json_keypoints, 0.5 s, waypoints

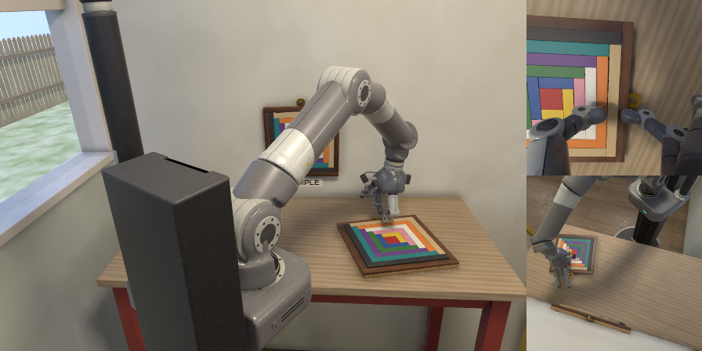R 715 26 899, -8 11 -99, 68 73 3, 21, tips 0 -23 158, 30 123 158, 0 21 160, -30 123 158. Base. Camera -383 -481 1573, 66 63 -40, 67 -74 -6
{"arm": {"points": [724.0, 12.4, 1017.7, 700.7, 11.0, 898.2, 728.4, 40.8, 899.4], "thumb": [0.0, -23.1, 158.0], "index": [30.3, 122.6, 158.3], "middle": [0.0, 20.8, 160.1], "ring": [-30.3, 122.9, 158.4]}, "base": [0.0, 0.0, 0.000]}

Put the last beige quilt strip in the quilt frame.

{"arm": {"points": [702.5, -2.9, 1120.9, 679.1, -4.4, 1001.5, 706.7, 25.4, 1002.6], "thumb": [0.0, -23.0, 158.1], "index": [30.3, 124.6, 157.3], "middle": [0.0, 21.0, 160.0], "ring": [-30.3, 123.9, 157.5]}}
